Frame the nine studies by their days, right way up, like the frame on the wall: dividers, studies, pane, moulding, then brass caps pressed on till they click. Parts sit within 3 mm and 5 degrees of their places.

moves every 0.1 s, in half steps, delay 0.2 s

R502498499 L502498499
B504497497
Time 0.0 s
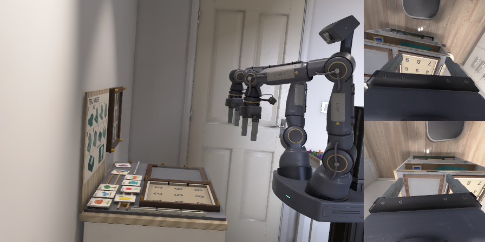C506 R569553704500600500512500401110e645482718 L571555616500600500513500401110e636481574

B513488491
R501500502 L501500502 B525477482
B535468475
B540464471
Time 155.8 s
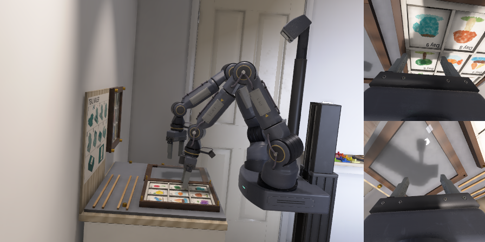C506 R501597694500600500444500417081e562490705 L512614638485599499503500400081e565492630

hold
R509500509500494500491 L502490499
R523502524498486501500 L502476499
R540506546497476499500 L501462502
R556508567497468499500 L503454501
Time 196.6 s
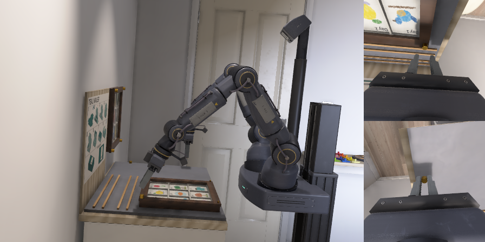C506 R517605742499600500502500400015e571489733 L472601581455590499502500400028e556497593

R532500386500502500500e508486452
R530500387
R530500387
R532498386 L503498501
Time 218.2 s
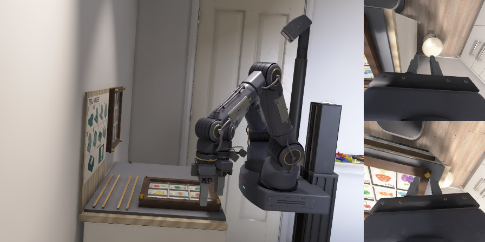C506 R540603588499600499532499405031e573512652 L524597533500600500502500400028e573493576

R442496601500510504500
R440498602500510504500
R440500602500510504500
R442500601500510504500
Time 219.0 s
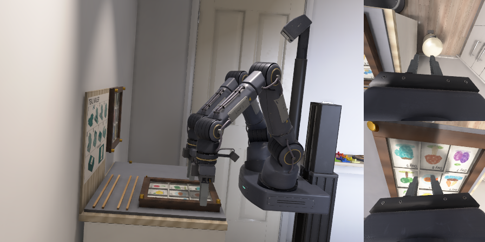C506 R514603628493600499518501402031e563499675 L524597533500600500502500400028e573493576

R442498601500512504500
R440498602500510504500
R441498600501510506500
R440500602501510506500
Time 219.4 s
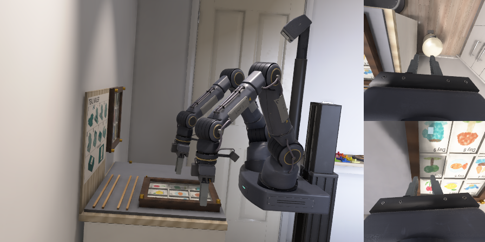C506 R503603647491600500511501401031e560497683 L524597533500600500502500400028e573493576

R440500602500510504500
R440498602500510504500
R440498602500510504500
R442500601500510504500
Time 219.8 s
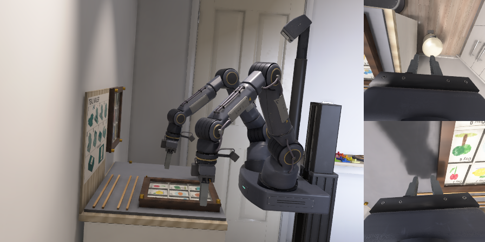C506 R490603667488599501504501400031e555498693 L524597533500600500502500400028e573493576

R441498600500510504500
R441498600501510506500
R442500601501510506500
R444500600500510504500
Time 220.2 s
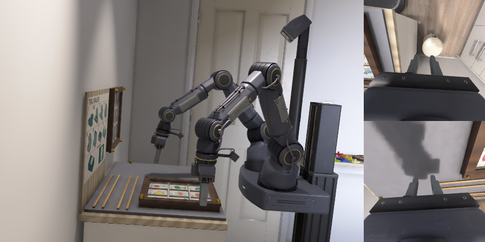C506 R475603691484599502496502400031e548501705 L524597533500600500502500400028e573493576

R442500601498512505500
R440498602498512505500
R440498602500510504500
R442500601500510504500
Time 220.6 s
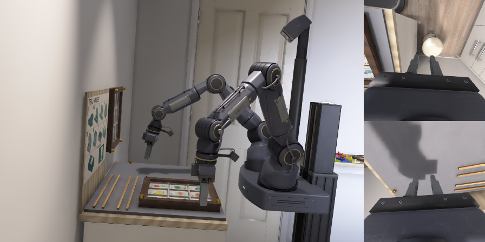C506 R464603709482598503489501401031e544505711 L524597533500600500502500400028e573493576

R441500600501510506500
R441498600501510506500
R444500596500510504500
R452512586500510504500
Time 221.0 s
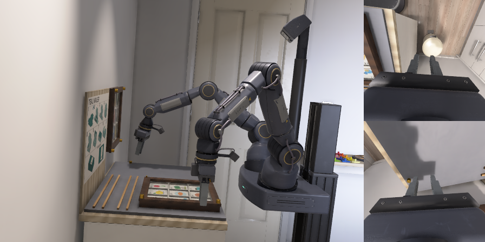C506 R450603732478598505481501402031e535518722 L524597533500600500502500400028e573493576

R463524569500508504500
R479532540
R492530514
R501518502
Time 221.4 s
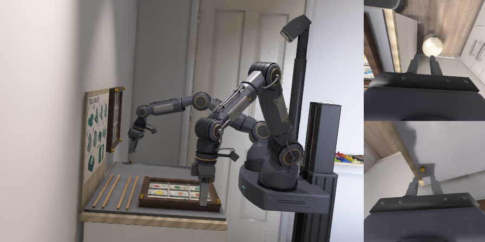C506 R441607746477597506476500403031e530531728 L524597533500600500502500400028e573493576

hold
R503498501
hold
R502502499
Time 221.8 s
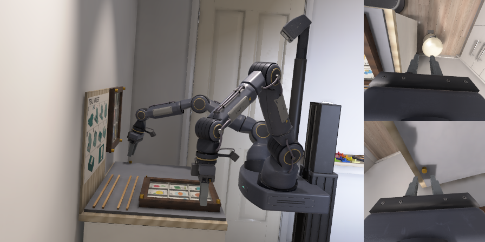C506 R441610747477597506476500403031e529532729 L524597533500600500502500400028e573493576

R502516499
R502528499498500501500
R502536499
R502534499
R503526498
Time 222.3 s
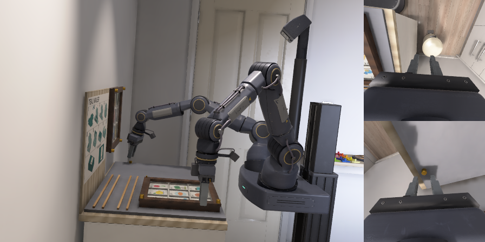C506 R441614746476597506476500403031e529535729 L524597533500600500502500400028e573493576

R503516501
R503508501
hold
hold
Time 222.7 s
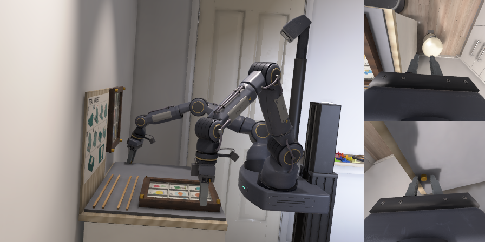C506 R441619746476597506476500403031e528537729 L524597533500600500502500400028e573493576

R503498501
hold
hold
R504498500
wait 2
R502498499500500500469
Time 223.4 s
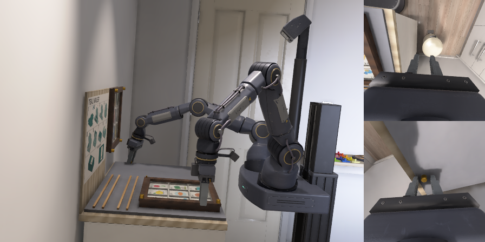C506 R441620746476597505476500403031e528536729 L524597533500600500502500400028e573493576

hold
hold
hold
hold
hold
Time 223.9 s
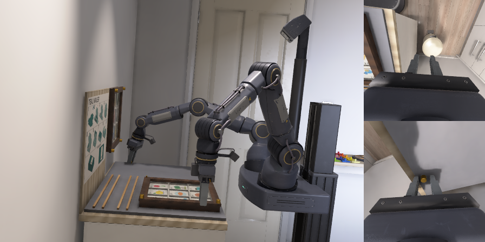C506 R441619746476597506476500403016e528536729 L524597533500600500502500400028e573493576

hold
R501488502
R501474502
R503458501
R504450500
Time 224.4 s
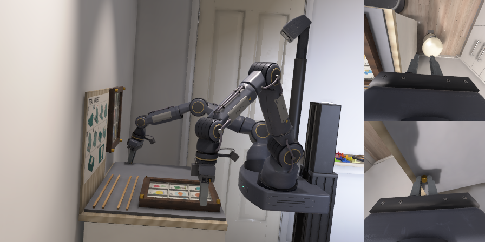C506 R441618746476597506476500403015e528535729 L524597533500600500502500400028e573493576

R507442492
R508434477
R515446450
R527472421
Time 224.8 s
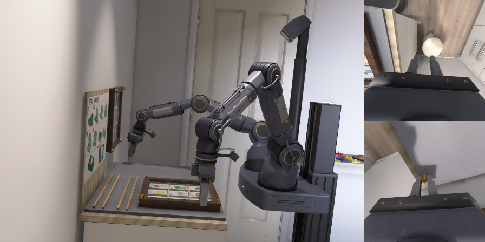C506 R442609745476597505476499403015e530531728 L524597533500600500502500400028e573493576

R532492402
R533498399
R533500399
R533500396
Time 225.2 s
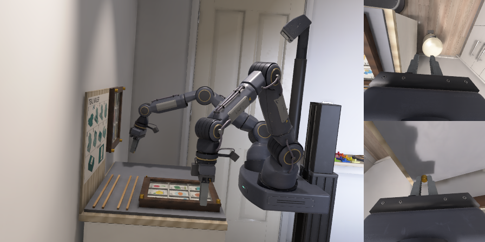C506 R447602728476597506476500403015e535518718 L524597533500600500502500400028e573493576

R533498399
R533498396
R533498399
R531498400500498500500
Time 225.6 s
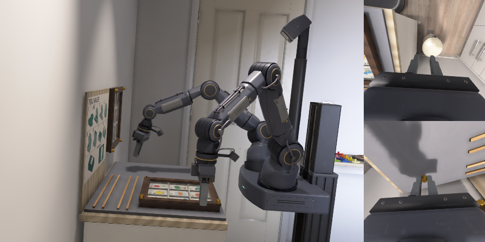C506 R453602707476597506475500403015e539511707 L524597533500600500502500400028e573493576

R533500396e516492434
R533500399
R533498399
R533498399
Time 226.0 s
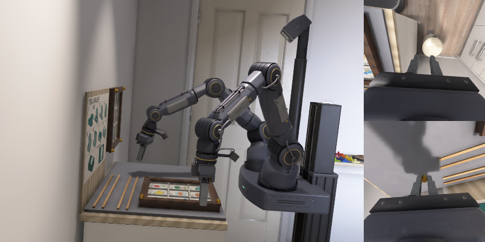C506 R460603685476597506476500403015e543509694 L524597533500600500502500400028e573493576

R533498399
R531498400
R529500413
R524498432
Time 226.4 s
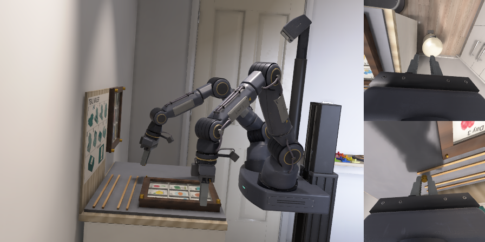C506 R467602664476597506476500403015e547509682 L524597533500600500502500400028e573493576

R514498460
R506498485
hold
hold
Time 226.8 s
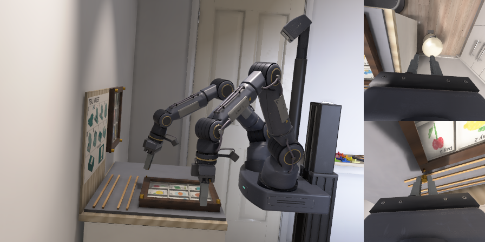C506 R470602651476597506476500403015e549511677 L524597533500600500502500400028e573493576

hold
hold
R505518504
R506536506
R503534505
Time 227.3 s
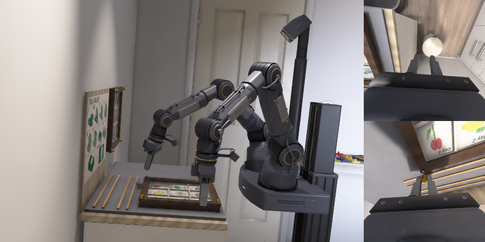C506 R470603651476597505476499403015e549511677 L524597533500600500502500400028e573493576

R502516503
R503510501
R503512501
R501508502
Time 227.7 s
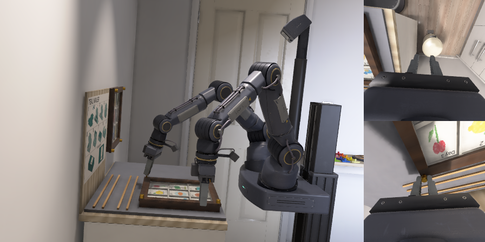C506 R471609652476597505476500403015e547513676 L524597533500600500502500400028e573493576

R501508502
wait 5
R502506503
hold
R503506501
hold
R503504501
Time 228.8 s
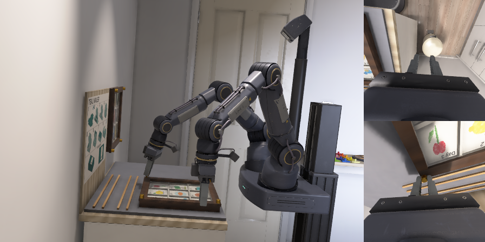C506 R471609651476597505476500403015e547513676 L524597533500600500502500400028e572493576

R500504500
R499504503500500500500
hold
R503504501
hold
R504506500
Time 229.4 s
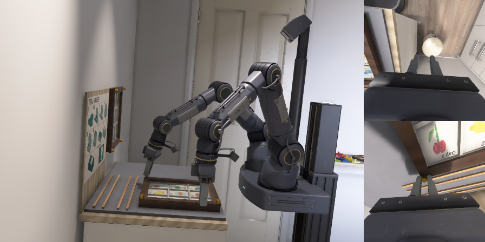C506 R470609652476597506476500403015e547513676 L524597533500600500502500400028e573493576

R505508502
hold
hold
R504508503
hold
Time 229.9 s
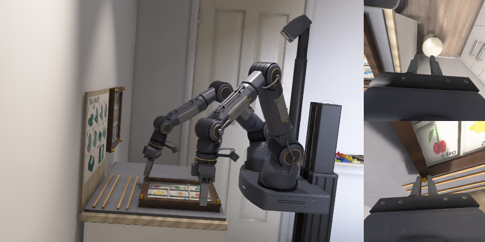C506 R470609652475597506476500403015e547513676 L524597533500600500502500400028e573493576

R503502501500500500500
R504498500
R503500501
R503504501
